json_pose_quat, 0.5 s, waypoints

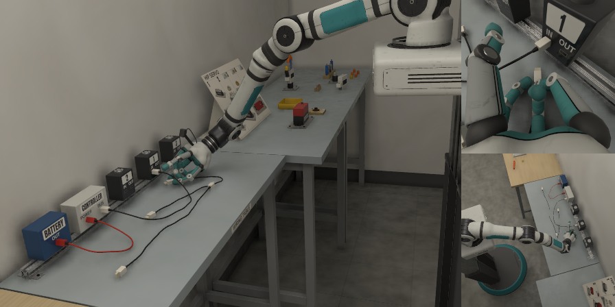R 787 -83 18, 64 58 -51, 9 -71 -70, 72, tips 0 -91 147, -13 4 122, 12 16 147, 13 -17 92, -19 -6 146. Base. Camera 178 1300 610, 27 -91 -33, -96 -26 -7
{"arm": {"position": [0.787, -0.083, 0.018], "rotation": [0.371, -0.863, 0.089, -0.331], "gripper": 0.072, "thumb": [0.000, -0.091, 0.147], "index": [-0.013, 0.004, 0.122], "middle": [0.012, 0.016, 0.147], "ring": [0.013, -0.017, 0.092], "little": [-0.019, -0.006, 0.146]}, "base": [0.000, 0.000, 0.000]}

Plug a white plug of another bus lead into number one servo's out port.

{"arm": {"position": [0.787, -0.082, 0.017], "rotation": [0.370, -0.863, 0.089, -0.331], "gripper": 0.067, "index": [-0.014, 0.004, 0.121], "middle": [0.007, 0.010, 0.147], "ring": [0.013, -0.017, 0.093], "little": [-0.012, -0.003, 0.146]}}
